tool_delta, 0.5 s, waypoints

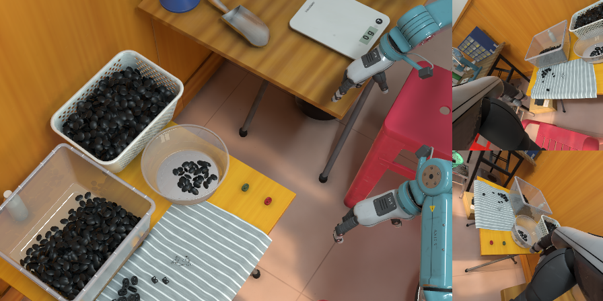R 257 1432 969, 0 100 0, -98 0 -18, 71, tips 15 -12 123, 16 105 124, 6 44 76. L 232 1357 602, 0 100 0, 98 0 18, 96, tips 15 12 123, 21 -106 124, 4 -106 125. Camera 1743, -3 87 50, 100 3 0

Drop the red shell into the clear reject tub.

R503547522500500520468t500521494i500475486m500500499 L500500500
